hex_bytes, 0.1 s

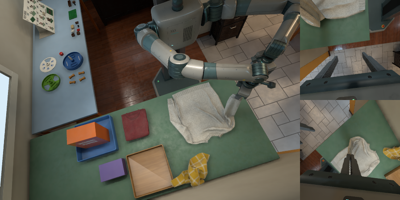R 360 940 378, 0 100 0, -52 0 -85, 5. L 535 1047 573, 0 100 0, -28 0 96, 100. Base. Camera 1244, -15 91 38, 99 16 0

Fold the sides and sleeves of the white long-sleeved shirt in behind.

800800800800800800F3D81E8238008008007AB44B800800800
